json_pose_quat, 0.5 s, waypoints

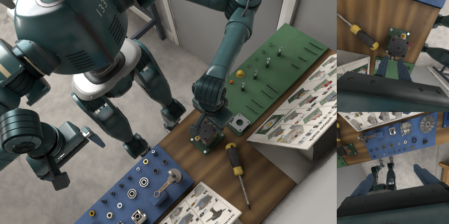R 348 -229 298, 0 0 -100, 0 -100 0, 110. L 449 102 100, -1 0 -100, -100 0 1, 26. Base. Camera 692 -94 888, -42 14 -89, 66 72 -20
{"right": {"position": [0.348, -0.229, 0.298], "rotation": [0.001, -1.000, 0.001, 0.000], "gripper": 0.110}, "left": {"position": [0.449, 0.102, 0.100], "rotation": [0.001, 0.706, -0.708, -0.003], "gripper": 0.026}, "base": [0.000, 0.000, 0.000]}

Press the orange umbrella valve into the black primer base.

{"left": {"position": [0.414, 0.173, 0.094], "rotation": [-0.002, 0.706, -0.708, 0.000]}}
